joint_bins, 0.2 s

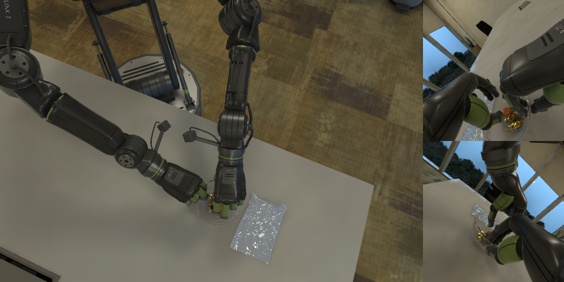R joints 75 15 -107 55 -125 3 -145, 680 6 799, 33 28 -90, 69 58 43, 1, tips 15 38 124, 24 53 126, 6 54 125, -10 42 58, -22 41 52. L joints 67 9 -69 42 54 -31 10, 731 45 821, 25 -11 -96, -87 41 -27, 28, tips 15 -25 124, 24 -68 126, 6 -69 125, -10 -41 65, -22 -40 58. Torso joints 381. Camera 843 -54 1621, -33 17 -93, 38 93 3

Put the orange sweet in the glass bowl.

129 129 129 130 128 129 128 0 128 128 128 128 128 128 128 128 128 128 128 128 128 128 128 137 147 121 160 128 113 146 76 128 128 128 128 128 128 128 128 128 128 129 128 129 129 129 126
